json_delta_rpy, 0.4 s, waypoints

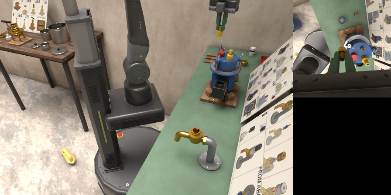R 445 -56 1074, 0 0 -100, 67 -74 0, 12. Base. Camera -49 -948 1459, 12 78 -61, 98 -20 -6

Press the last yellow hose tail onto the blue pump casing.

{"arm": {"position": {"x": 30.4, "y": -66.9, "z": -20.5}, "rotation": {"roll": -0.1, "pitch": 0.0, "yaw": -9.2}, "grip": 0.00}}
